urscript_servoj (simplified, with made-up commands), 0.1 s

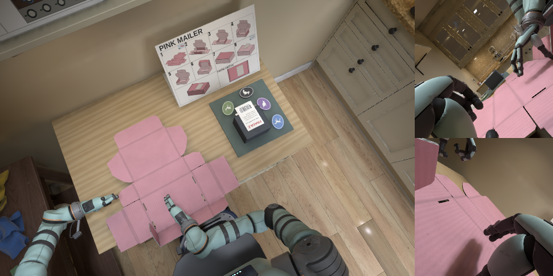R joints 20 10 -73 109 -8 -97 100, 325 65 897, 39 8 -92, 90 17 40, 81, tips 12 -15 100, 18 89 104, 4 90 105. L joints 68 59 -113 63 -5 84 20, 452 252 940, 0 -59 -81, -1 81 -59, 21, tips 13 -16 90, 14 -62 92, 5 -37 62. Torso joints 350. Base. Camera 262 -54 1940, 24 -12 -96, -45 -89 0
right: servoj([0.3420, 0.1777, -1.2775, 1.8969, -0.1408, -1.6930, 1.7436])
right: rq_move(0)
right: set_thumb([0.012, -0.015, 0.100])
right: set_index([0.018, 0.089, 0.104])
right: set_middle([0.004, 0.090, 0.105])
left: servoj([1.1925, 1.0271, -1.9773, 1.1056, -0.0903, 1.4669, 0.3553])
left: rq_move(190)
left: set_thumb([0.013, -0.016, 0.090])
left: set_index([0.014, -0.062, 0.092])
left: set_middle([0.005, -0.037, 0.062])
set_torso([0.350])
set_base([0.000, 0.000, 0.0000])

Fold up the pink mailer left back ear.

right: servoj([0.3439, 0.1799, -1.2812, 1.8900, -0.1484, -1.6874, 1.7494])
right: set_thumb([0.013, -0.014, 0.101])
left: servoj([1.1882, 1.0205, -1.9768, 1.1002, -0.0898, 1.4587, 0.3541])
left: rq_move(189)
left: set_index([0.013, -0.062, 0.092])
